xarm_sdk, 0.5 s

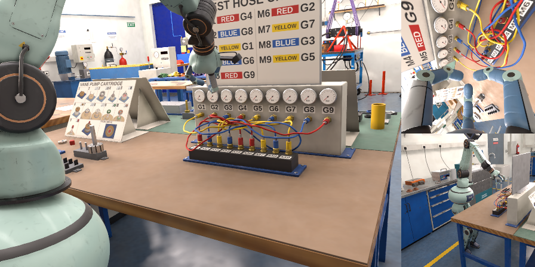R 539 -48 1069, 59 34 -74, -81 26 -52, 21, tips 0 -18 133, 16 10 133, -17 10 132. Base. Camera -315 -592 1179, 80 55 -25, 55 -83 -9
arm.set_servo_cartesian([538.8, -48.3, 1069.4, -144.6, 25.3, -90.9])
arm.set_gripper_position(128)
arm.move_thumb(0.0, -18.1, 132.8)
arm.move_index(16.2, 9.5, 132.9)
arm.move_middle(-16.5, 9.8, 132.1)
base.move(0.0, 0.0, 0.0)

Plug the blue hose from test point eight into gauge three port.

arm.set_servo_cartesian([440.9, -91.4, 1088.2, -145.1, 25.3, -90.8])
arm.set_gripper_position(127)
arm.move_thumb(0.0, -18.9, 132.7)
arm.move_index(16.0, 10.2, 132.7)
arm.move_middle(-17.0, 10.5, 132.1)
base.move(0.1, 0.0, 0.0)
